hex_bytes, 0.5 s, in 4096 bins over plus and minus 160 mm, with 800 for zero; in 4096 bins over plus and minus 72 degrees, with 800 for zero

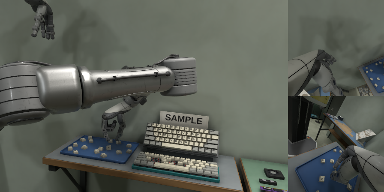R -102 345 991, 1 100 -1, -99 1 -15, 8, tips 16 33 135, 17 68 135, 6 47 81, -11 44 72. L -375 -34 1002, 0 100 0, -5 0 -100, 104, tips 9 10 133, 25 -112 135, 6 -113 135, -11 -113 131. Base. Camera 407, 1 17 99, 100 -6 0

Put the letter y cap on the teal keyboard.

70E9F99028007FE971EB1800800800800800800800800800800800800800800800800800800000800800800800800800800800800800800800800800800
